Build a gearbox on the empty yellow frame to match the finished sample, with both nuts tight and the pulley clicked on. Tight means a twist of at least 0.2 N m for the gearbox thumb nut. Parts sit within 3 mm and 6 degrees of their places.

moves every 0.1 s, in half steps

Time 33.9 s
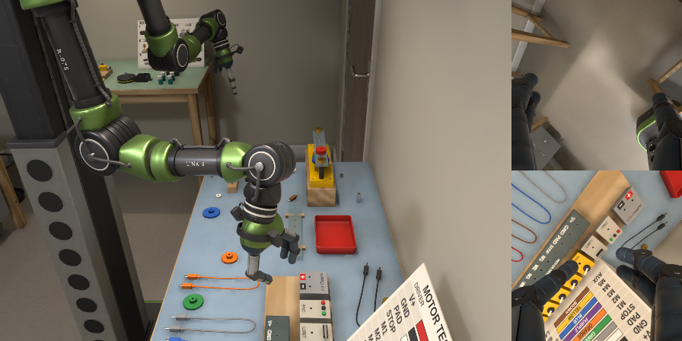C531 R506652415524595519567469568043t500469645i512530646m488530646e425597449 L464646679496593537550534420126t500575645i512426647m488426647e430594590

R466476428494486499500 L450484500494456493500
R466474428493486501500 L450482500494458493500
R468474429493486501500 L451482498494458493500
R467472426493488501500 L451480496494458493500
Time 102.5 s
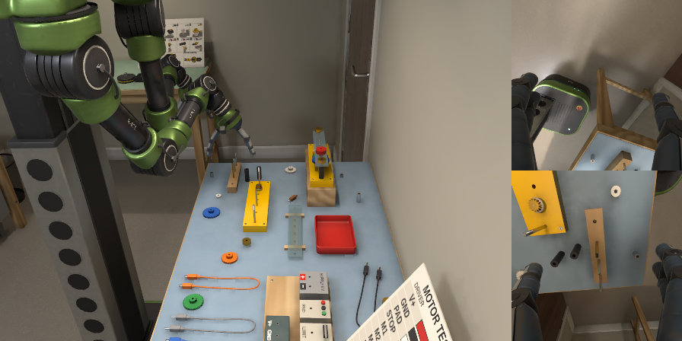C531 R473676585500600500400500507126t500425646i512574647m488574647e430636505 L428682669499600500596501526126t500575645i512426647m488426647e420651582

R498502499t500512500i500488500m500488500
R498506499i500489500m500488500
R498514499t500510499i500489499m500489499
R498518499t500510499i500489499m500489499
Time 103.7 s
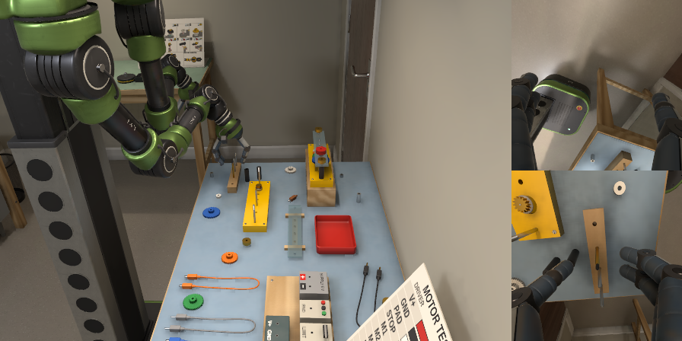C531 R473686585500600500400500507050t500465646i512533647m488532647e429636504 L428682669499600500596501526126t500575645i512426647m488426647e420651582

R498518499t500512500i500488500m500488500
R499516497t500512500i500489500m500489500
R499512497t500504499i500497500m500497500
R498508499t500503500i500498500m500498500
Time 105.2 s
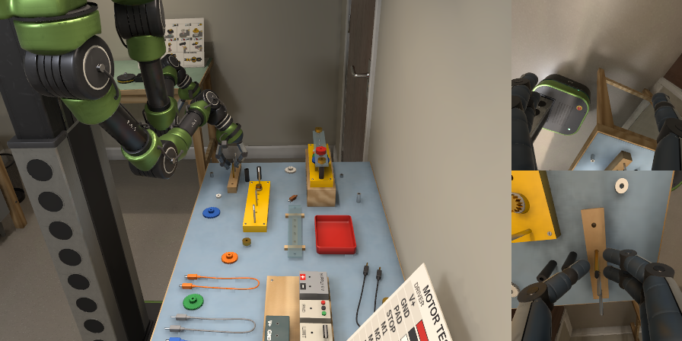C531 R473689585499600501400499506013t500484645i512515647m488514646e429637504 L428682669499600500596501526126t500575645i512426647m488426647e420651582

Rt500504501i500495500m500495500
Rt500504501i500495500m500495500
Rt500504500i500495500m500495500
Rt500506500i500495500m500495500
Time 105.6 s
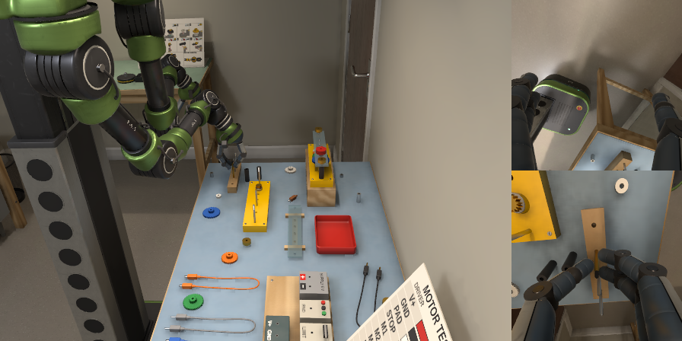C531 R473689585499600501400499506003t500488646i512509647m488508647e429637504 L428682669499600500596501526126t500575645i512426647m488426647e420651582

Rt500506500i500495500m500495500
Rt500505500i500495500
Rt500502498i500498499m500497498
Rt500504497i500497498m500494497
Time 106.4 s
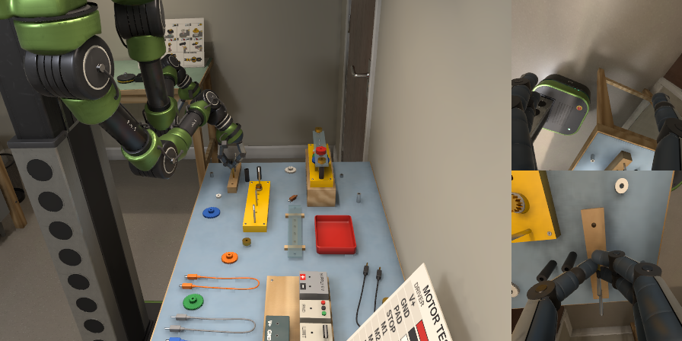C531 R473689586499600501400499506000t500492645i512503645m488507647e429637504 L428682669499600500596501526126t500575645i512426647m488426647e420651582

R499494497
R499488497
R499482497
R499476497
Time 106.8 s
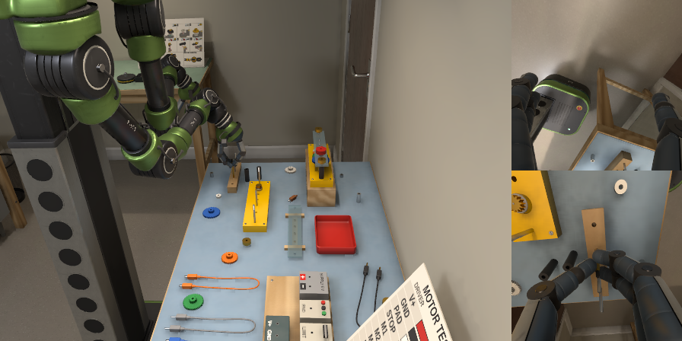C531 R473687585499600501400499506000t500491645i512504645m488507647e429637504 L428682669499600500596501526126t500575645i512426647m488426647e420651582

R499474497
R499470497
R499470497
R498472499
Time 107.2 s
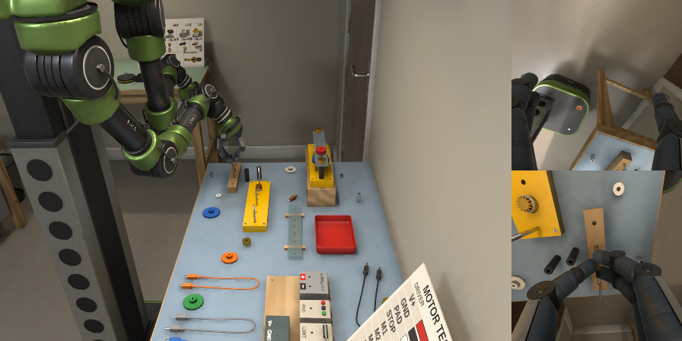C531 R473683585499600501400499506000t500491645i512504645m488507647e429636504 L428682669499600500596501526126t500575645i512426647m488426647e420651582

R498480499
hold
hold
hold
R501498487
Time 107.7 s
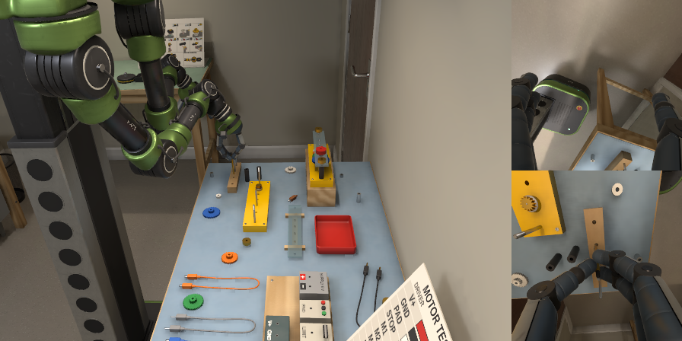C531 R473681585499600501400499506000t500491645i512504645m488507647e430636504 L428682669499600500596501526126t500575645i512426647m488426647e420651582

R505496474
R511498457
R515498443501500503500
R516500435
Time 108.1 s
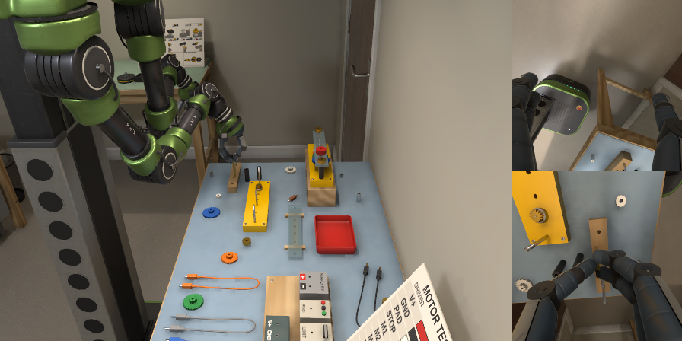C531 R474681579499600501400499506000t500491645i512504645m488507647e429639499 L428682669499600500596501526126t500575645i512426647m488426647e420651582

R514498434
R514498434
R514498434
R516498435499500502500
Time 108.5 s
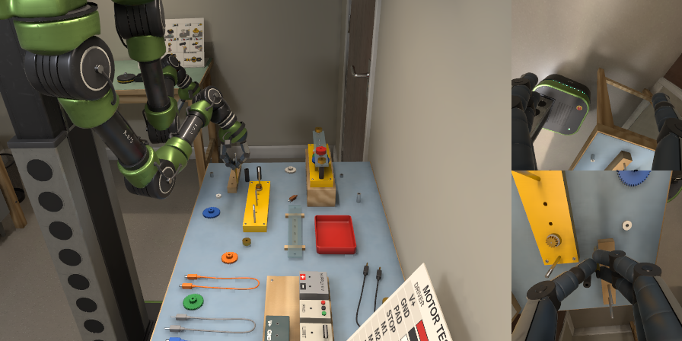C531 R477680568498600502400498506000t500491645i512504645m488507647e429644490 L428682669499600500596501526126t500575645i512426647m488426647e420651582

R516498435
R516496435
R517496433502500501500
R517496433
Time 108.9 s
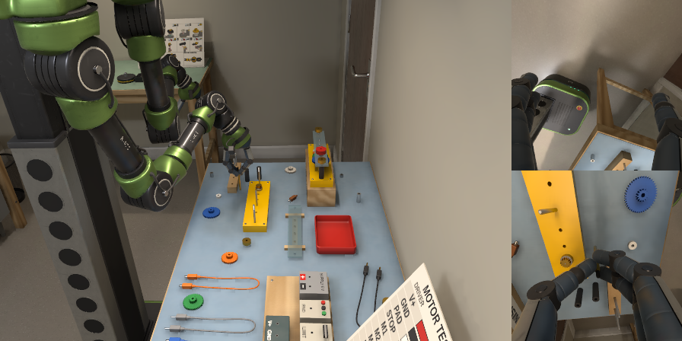C531 R480680557497600502400497506000t500491645i512504645m488507647e428647482 L428682669499600500596501526126t500575645i512426647m488426647e420651582

R517498433
R517496433499500502500
R517496433
R519498432
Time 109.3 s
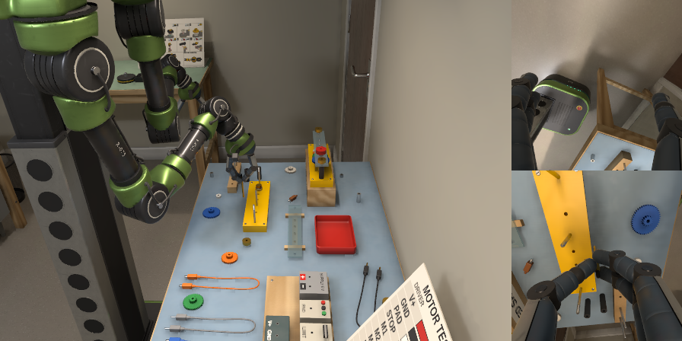C531 R483680545496600502400496506000t500491645i512504645m488507647e426649474 L428682669499600500596501526126t500575645i512426647m488426647e420651582

R522498435
R529500441501500503500
R536504448
R539508461
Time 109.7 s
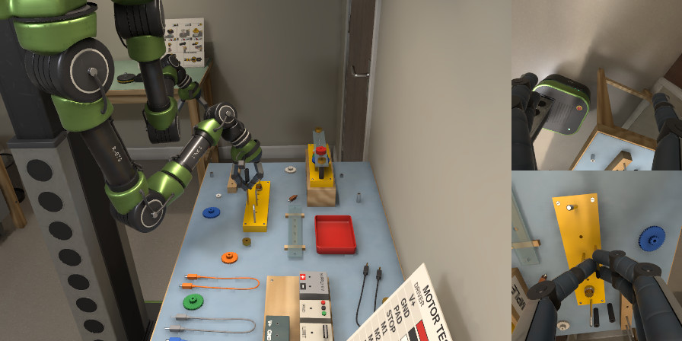C531 R488680535495600503400495506000t500491645i512504645m488507647e425651469 L428681669499600500596501526126t500575645i512426647m488426647e420651582

R536512472
R524516485
R512516492
hold
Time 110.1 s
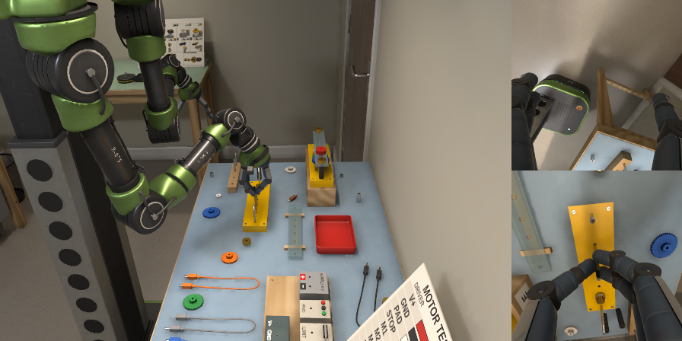C531 R493682532494600503400494506000t500491645i512504645m488507647e426651468 L428682669499600500596501526126t500575645i512426647m488426647e420651582

hold
hold
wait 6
R496502498
hold
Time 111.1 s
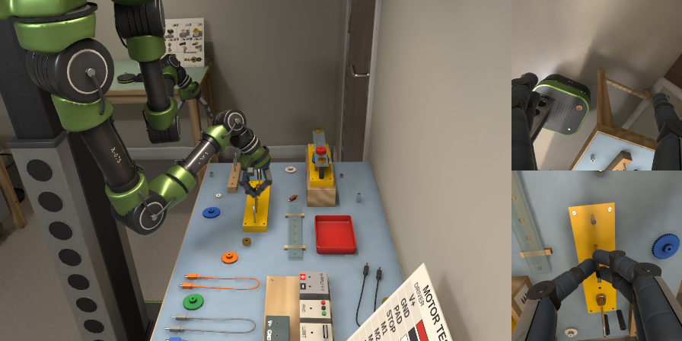C531 R493683532495600503400494506000t500491645i512504645m488507647e426651468 L428682669499600500596501526126t500575645i512426647m488426647e420651582

hold
R498502499
hold
R498502499
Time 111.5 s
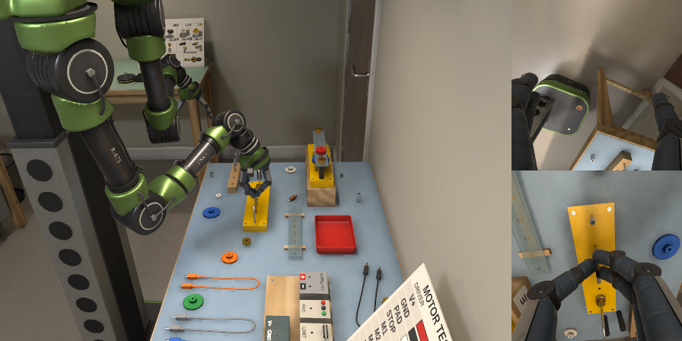C531 R493684532495600503400494506000t500491645i512504645m488507647e425651468 L428682669499600500596501526126t500575645i512426647m488426647e420651582

hold
hold
R498500499
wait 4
R498500499
R498502499
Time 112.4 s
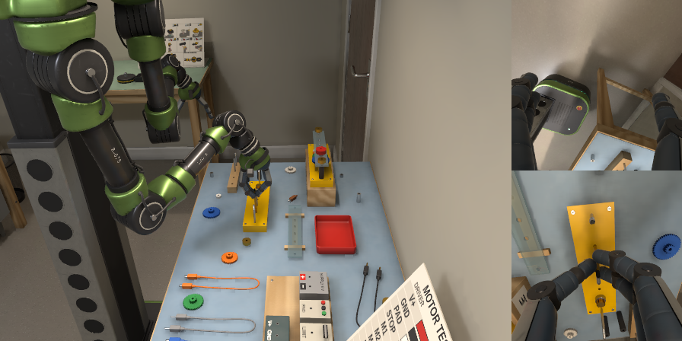C531 R493684532495600503400494506000t500491645i512504645m488507647e425651468 L428682669499600500596501526126t500575645i512426647m488426647e420651582

hold
R497502497
R497502497
hold
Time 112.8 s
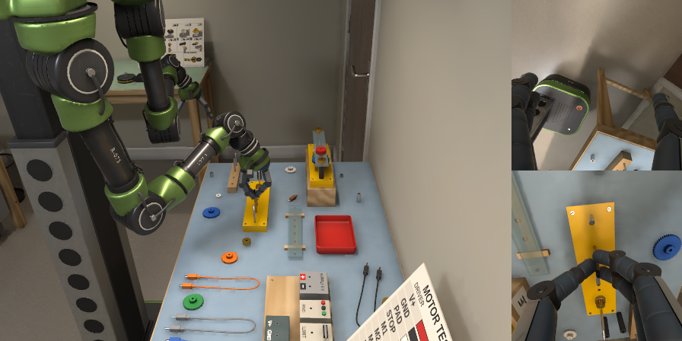C531 R493685532495600503400494506000t500491645i512504645m488507647e425651467 L428682669499600500596501526126t500575645i512426647m488426647e420651582

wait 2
R498502499
R499506497
R499508497
R499508497
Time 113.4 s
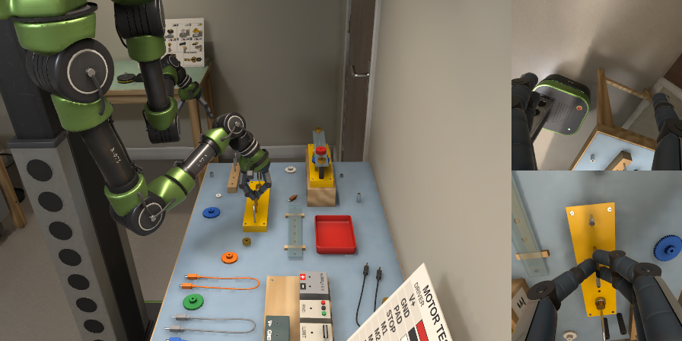C531 R493686532495600502400494506000t500491645i512504645m488507647e425651467 L428682669499600500596501526126t500575645i512426647m488426647e420651582

R499506497
R499506497
hold
R498502499
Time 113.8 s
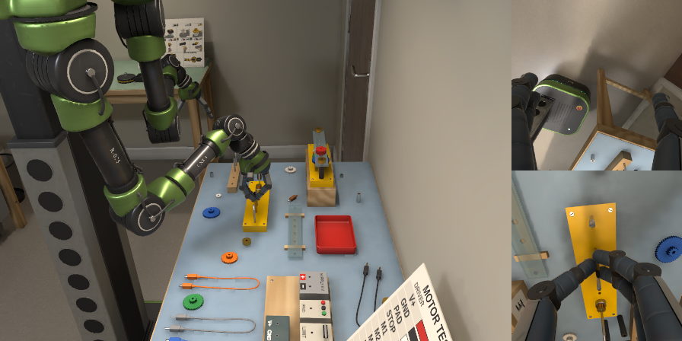C531 R493687532495600503400494506000t500491645i512504645m488507647e425651467 L428682669499600500596501526126t500575645i512426647m488426647e420651582

hold
hold
hold
Rt500501500m500497499
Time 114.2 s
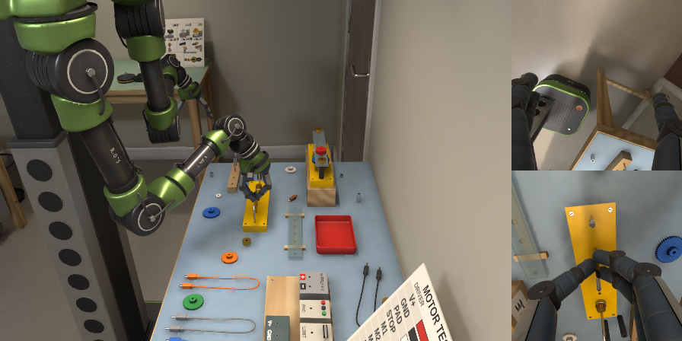C531 R493687532495600503400494506000t500491645i512504645m488507647e425651467 L428682669499600500596501526126t500575645i512426647m488426647e420651582

Rt500499500m500499500
Rt500498500i500502500m500502500
Rt500497500i500503500m500503500
Rt500496500i500505500m500504500
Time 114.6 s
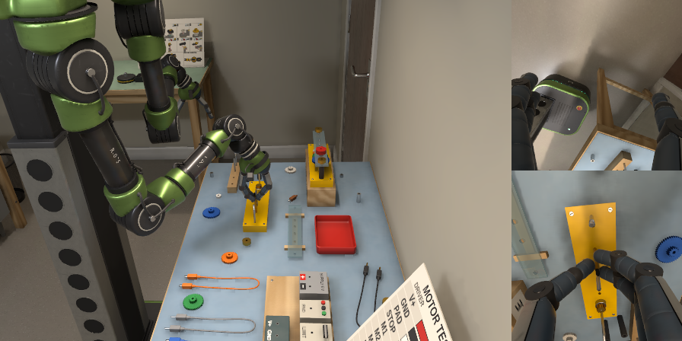C531 R493687532495600503400494506002t500489646i512506645m488509647e425651467 L428682669499600500596501526126t500575645i512426647m488426647e420651582

Rt500493500i500510501m500509500
Rt500493500i500511501m500509500
hold
hold
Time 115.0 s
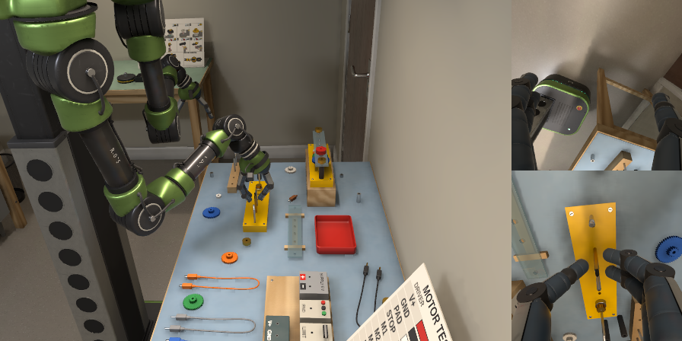C531 R493687532495600503400494506018t500482646i512516646m488517647e425651467 L428682669499600500596501526126t500575645i512426647m488426647e420651582

hold
Ri500501500
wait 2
R499484497
R497468501501500498500
R496450514499498497500
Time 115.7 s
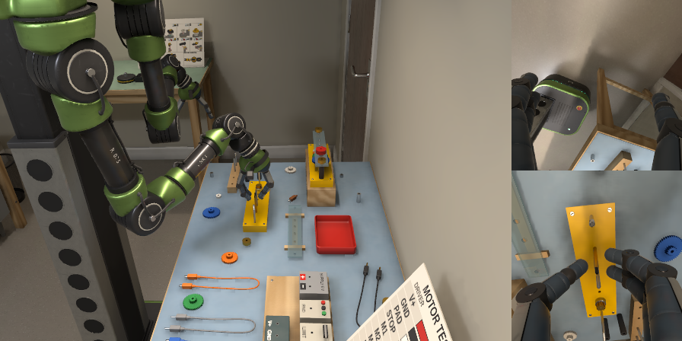C531 R493685532495600503400495506020t500481646i512518646m488518647e425651467 L428682669499600500596501526126t500575645i512426647m488426647e420651582

R491444531499494497500
R485456553499490497500
R480476570501486498500
R475494581500484500500
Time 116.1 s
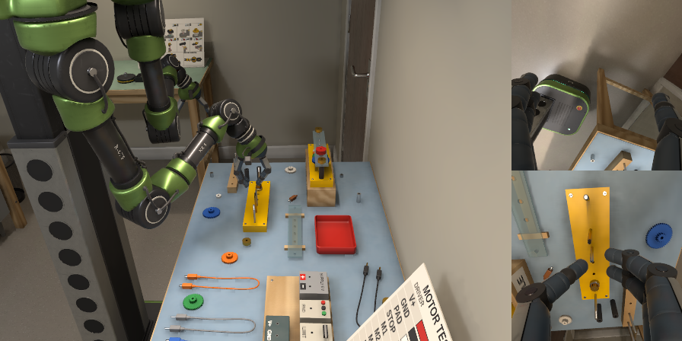C531 R491678540496600502400496501020t500481646i512518646m488518647e428650473 L428682669499600500596501526126t500575645i512426647m488426647e420651582

R472502586500482500500
R472504588501482498500
R470504587501482498500
R470502587501484498500
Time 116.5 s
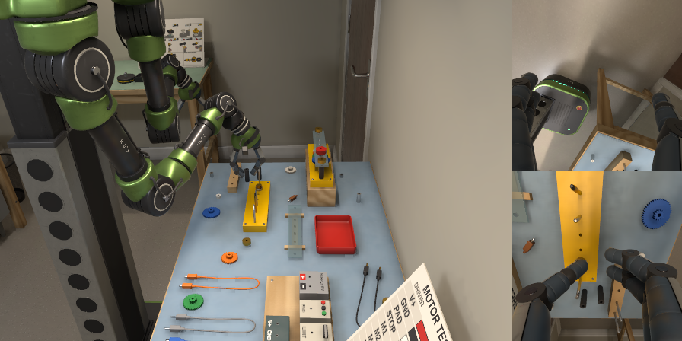C531 R487678555497600501401497490020t500481646i512518646m488518647e429647481 L428682669499600500596501526126t500575645i512426647m488426647e420651582

R472502588503484499500
R472502588503484499500
R472504588501482498500
R472502586501482498500
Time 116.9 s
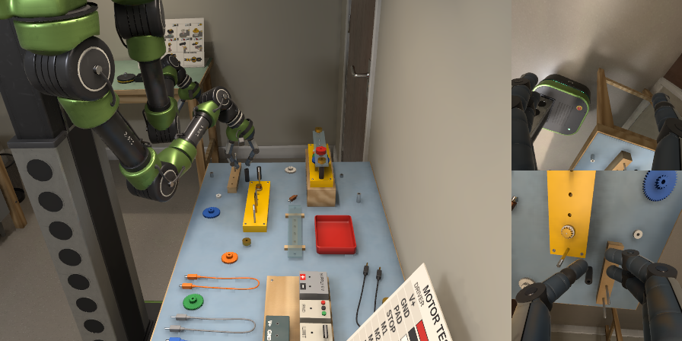C531 R482679571497600501402498480020t500481646i512518646m488518647e431643491 L428682669499600500596501526126t500575645i512426647m488426647e420651582

R472502586501482498500
R471502585503484499500
R471504584501484498500
R472516577501484498500
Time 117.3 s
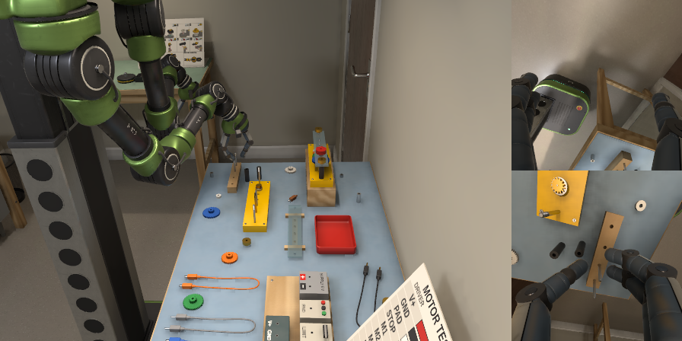C531 R477680586498600500405498470020t500481646i512518646m488518647e431638501 L428682669499600500596501526126t500575645i512426647m488426647e420651582

R476528568501486498500
R484542545
R490548522
R496546505
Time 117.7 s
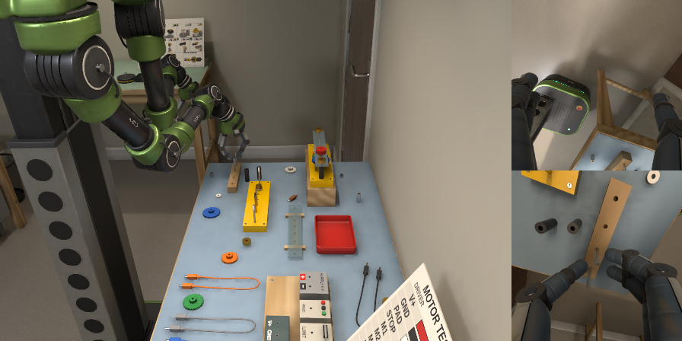C531 R474686596499600500407499465020t500481646i512518646m488518647e431634507 L428682669499600500596501526126t500575645i512426647m488426647e420651582

R498536499501498498500
R499520497
hold
hold
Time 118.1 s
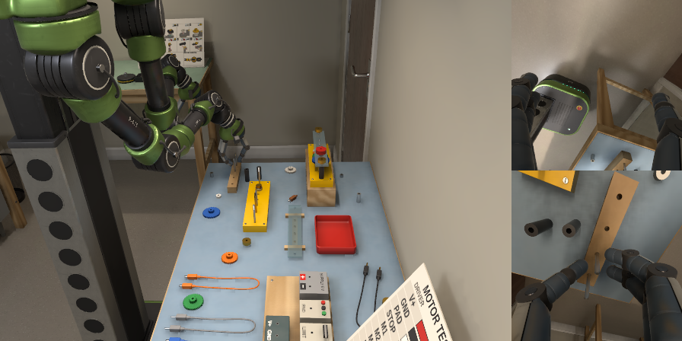C531 R474691596499600500407499464020t500481646i512518646m488518647e431634507 L428682669499600500596501526126t500575645i512426647m488426647e420651582

hold
hold
Rt500505500i500495500m500494500
hold
Rt500505500m500494499
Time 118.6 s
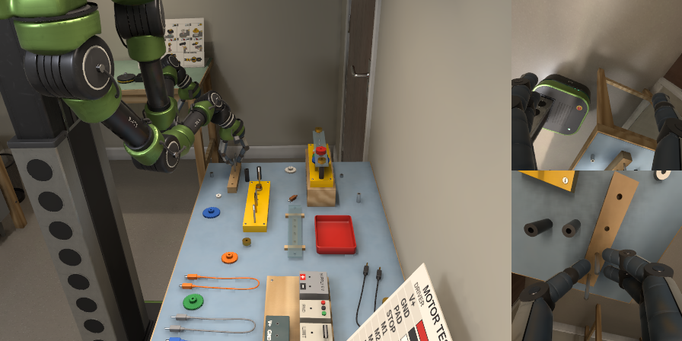C531 R474691596499600500407500464012t500485646i512514646m488514647e431634507 L428682669499600500596501526126t500575645i512426647m488426647e420651582

Rt500505500i500495500m500494499
Rt500505500i500495500m500494500
Rt500505500i500495500m500495500
Rt500505500i500495500m500495500
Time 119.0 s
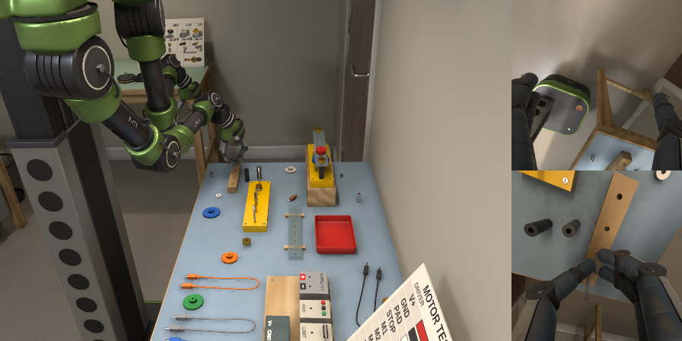C531 R474691596499600500407500464001t500490646i512509647m488508647e431634507 L428682669499600500596501526126t500575645i512426647m488426647e420651582

Rt500505500i500495500m500495500
Rt500502499i500499500m500498499
Rt500504497i500498498m500495497
Rt500507496i500497498m500493496
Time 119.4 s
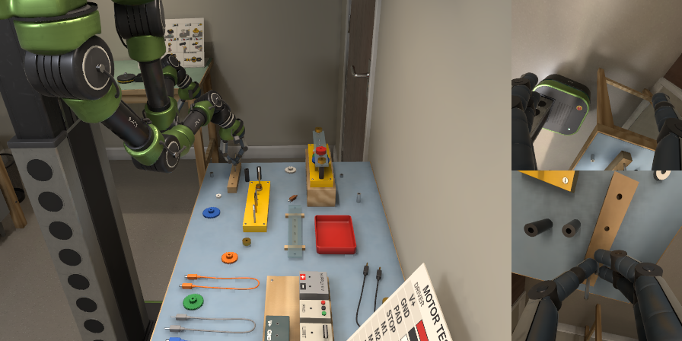C531 R474691596499600500407500464000t500492645i512505646m488508647e431634507 L428682669499600500596501526126t500575645i512426647m488426647e420651582

Ri500497498
Rm500493497
Rt500503499i500499500m500494498
Rt500501500i500501501m500496499
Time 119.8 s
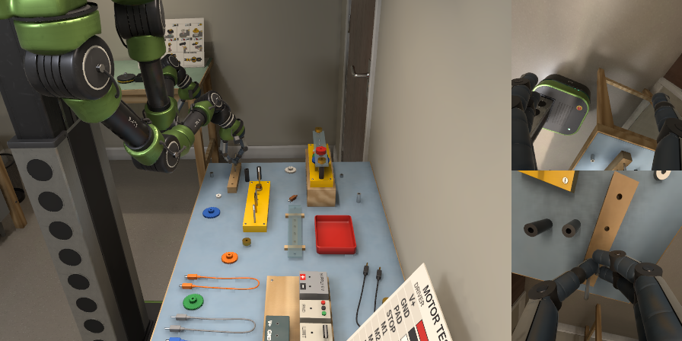C531 R474691596499600500407500464000t500493645i512504645m488508647e431634507 L428682669499600500596501526126t500575645i512426647m488426647e420651582

R499494497
R498490499
R498482499i500501500
R499476497
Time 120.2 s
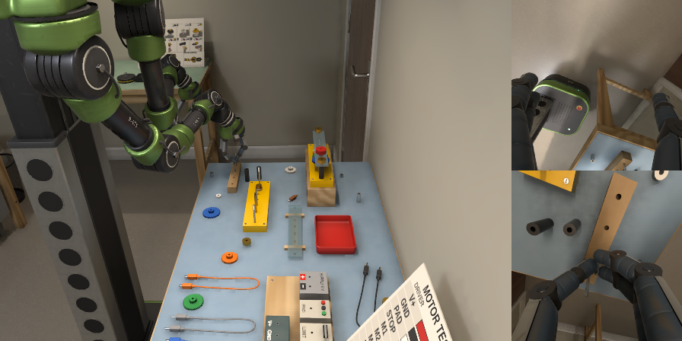C531 R474689596499600500407500464000t500492645i512505646m488508647e431634507 L428682669499600500596501526126t500575645i512426647m488426647e420651582

R499470497
R499470497
R499478497
hold
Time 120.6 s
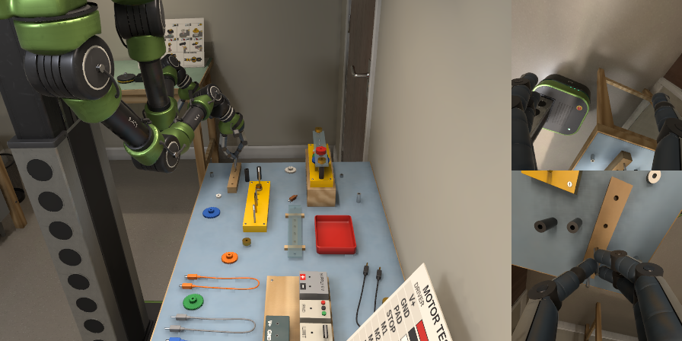C531 R474685596499600500407500464000t500492645i512506646m488508647e431634507 L428682669499600500596501526126t500575645i512426647m488426647e420651582

hold
hold
R500488500
R502476496501502503500
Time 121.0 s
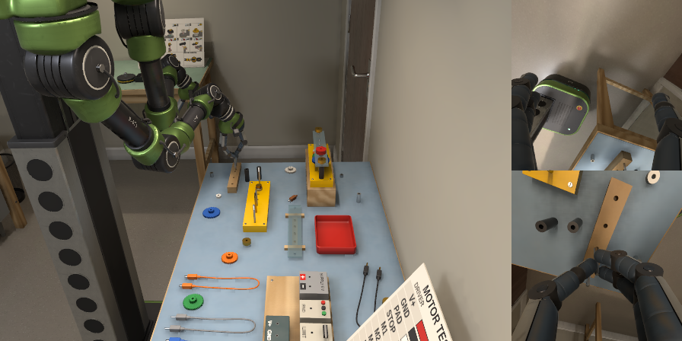C531 R474684596499600500407500464000t500492645i512506646m488508647e431634507 L428682669499600500596501526126t500575645i512426647m488426647e420651582

R505464489501504503500
R511462476501508503500
R517470462499512502500
R525484450499516502500
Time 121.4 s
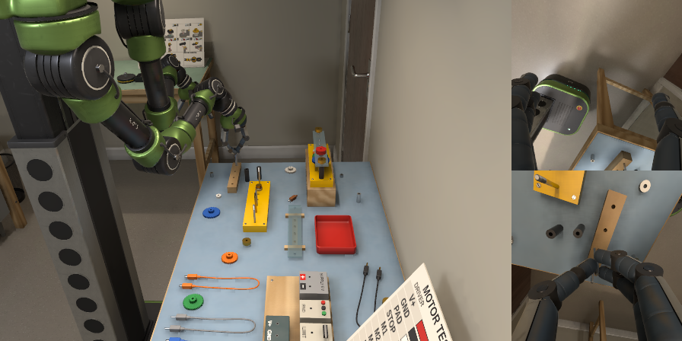C531 R476679592498600501405498469000t500492645i512506646m488508647e432635505 L428682669499600500596501526126t500575645i512426647m488426647e420651582

R528492442499518502500
R529498441501518503500
R527500440501518503500
R530500439499518502500
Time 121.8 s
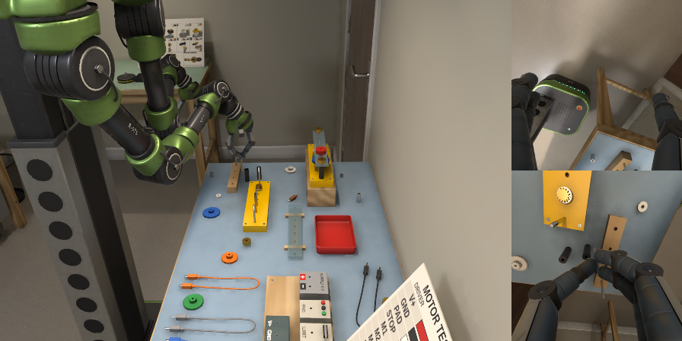C531 R482678581496600502402497479000t500492645i512506646m488508647e433638500 L428682669499600500596501526126t500575645i512426647m488426647e420651582

R529500441499518502500
R531500441499518502500
R529500441501518503500
R529498441502518501500
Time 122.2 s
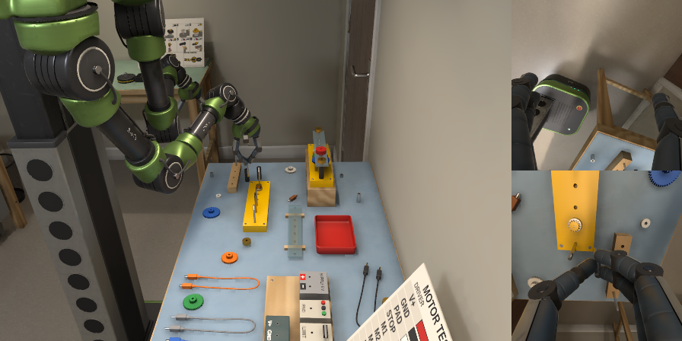C531 R487678571495600502401495490000t500492645i512506646m488508647e434641494 L428682669499600500596501526126t500575645i512426647m488426647e420651582

R529498441500518500500
R531498441500520500500
R528504442499520502500
R524508445499518502500
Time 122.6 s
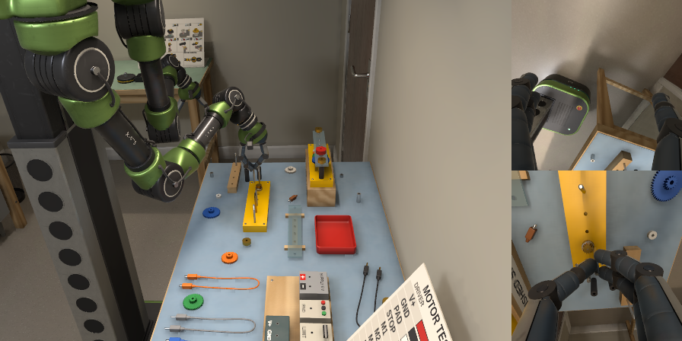C531 R492679562495600503400495502000t500492645i512506646m488508647e434643489 L428682669499600500596501526126t500575645i512426647m488426647e420651582

R517518457499512502500
R510526472500508500500
R505528485m500495498
R501524492
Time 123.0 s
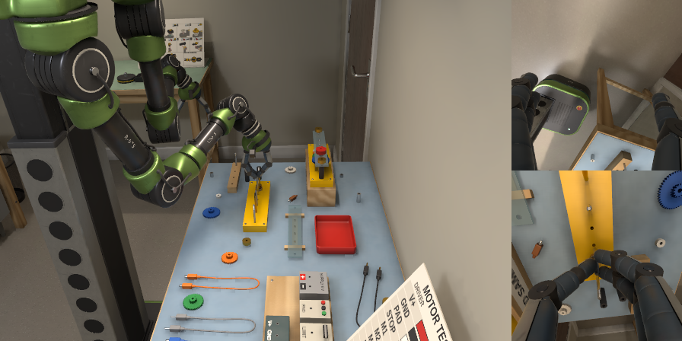C531 R494683557495600504400494507000t500492645i512506646m488508647e434645485 L428682669499600500596501526126t500575645i512426647m488426647e420651582

R500516496
hold
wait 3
R500500500
R500502500
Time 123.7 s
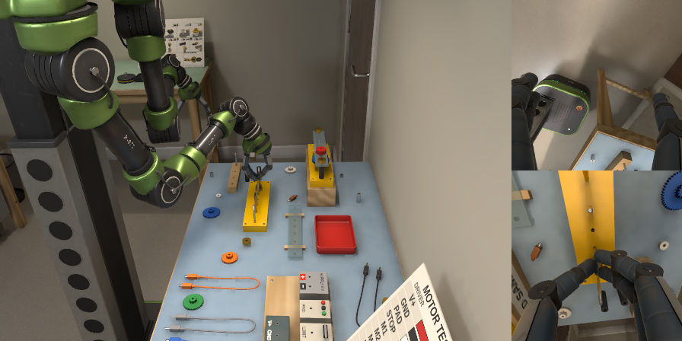C531 R495685557495600503400495507000t500492645i512506646m488508647e434645485 L428682669499600500596501526126t500575645i512426647m488426647e420651582

hold
R499504497
hold
hold
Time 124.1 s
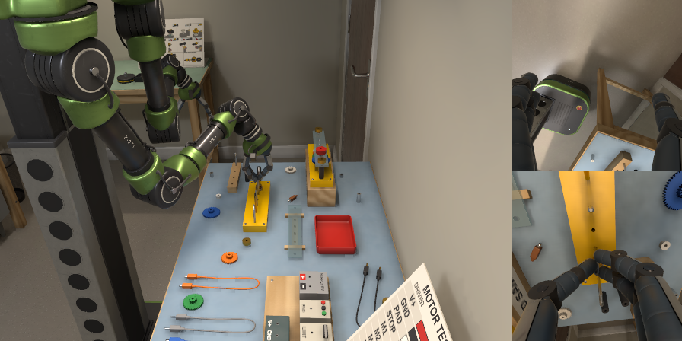C531 R495685557495600503400495507000t500492645i512506646m488508647e434645485 L428682669499600500596501526126t500575645i512426647m488426647e420651582

hold
hold
R498502499
hold
R496504498
